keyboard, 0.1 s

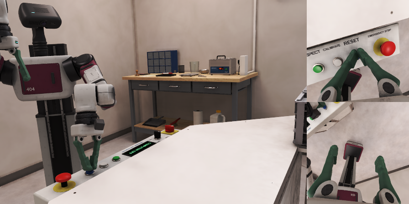R -445 48 748, 0 100 0, -99 0 -15, 100. L -201 308 673, 5 95 -31, -60 -22 -77, 0. Camera 1166, -1 19 98, 100 5 0

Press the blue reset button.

L> f1 w1
